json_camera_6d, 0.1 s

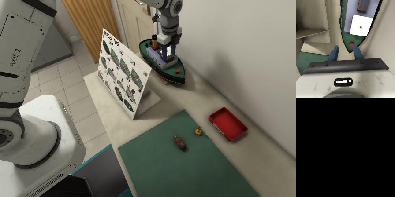R 99 -211 705, 9 56 82, 71 -62 34, 46. Base. Camera 675, -10 -56 -82
{"arm": {"position": [0.099, -0.211, 0.705], "rotation": [-0.699, -0.552, 0.455, 0.709, -0.618, 0.339], "gripper": 0.046}, "base": [0.000, 0.000, 0.000]}

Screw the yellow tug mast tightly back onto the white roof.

{"arm": {"position": [0.119, -0.162, 0.689], "rotation": [-0.806, -0.443, 0.392, 0.585, -0.700, 0.411], "gripper": 0.046}, "base": [0.000, 0.000, 0.000]}
